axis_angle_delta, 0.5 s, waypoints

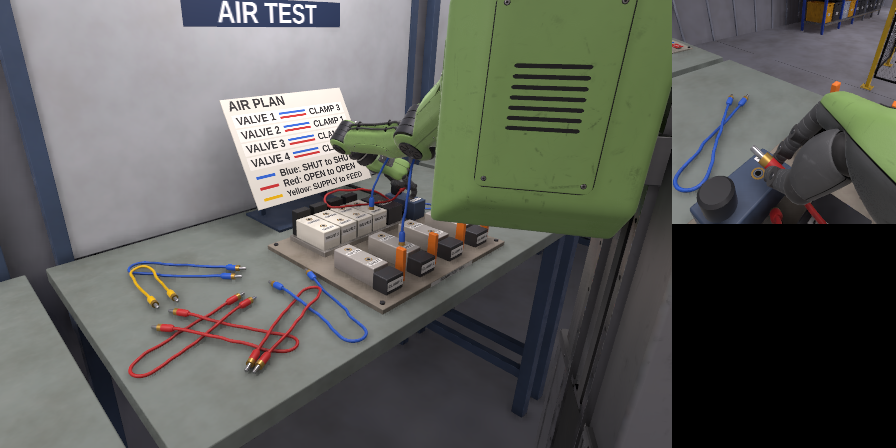R 266 -720 957, -14 -51 -85, -99 15 7, 0, tips 24 44 122, 22 65 129, 6 33 91, -13 85 122. Base. Camera 101 489 1361, 26 -88 -39, -96 -28 0

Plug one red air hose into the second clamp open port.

position: -0.7 -0.2 -1.1; rotation: -0.91 -0.19 -0.37 5.0; thumb: 0.1 0.6 -0.2; index: -0.1 -0.9 -0.2; ring: 0.0 0.0 0.0
base: 0.0 0.0 0.0
